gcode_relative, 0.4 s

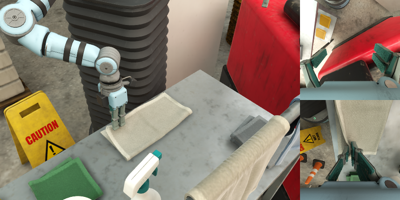R 226 -429 59, 5 -6 -100, 91 -41 7, 6. L 553 212 263, 0 0 -100, 0 100 0, 120. Camera 569 -896 714, -31 65 -70, 91 42 -1

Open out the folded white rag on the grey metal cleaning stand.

T1 G91 G1 X25.8 Y-13.8 Z31.8 A-1.3 B1.8 C-0.1 S6.4
